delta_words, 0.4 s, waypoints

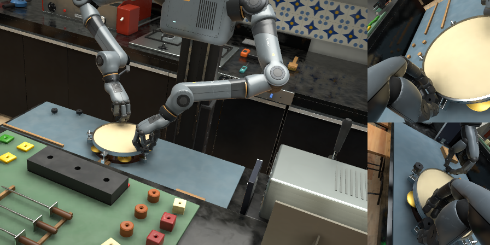R -148 738 1337, 0 100 1, 56 1 -83, 31, tips 16 23 123, 26 70 124, 6 71 124, -13 41 66. L -31 737 1139, 2 100 -1, 95 -1 32, 16, tips 16 -30 123, 25 -61 124, 6 -63 124, -13 -41 57. Base. Camera 815, 7 48 88, 99 -14 0

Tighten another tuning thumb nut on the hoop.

R left 6 away 1 ccw 33 tipright 1 close 1t500500500i500499500m500500500r500500499 L down 1 away 2 tipaway 1 cw 34 close 15t503476492i499510497m500512495r500499499 B500500499
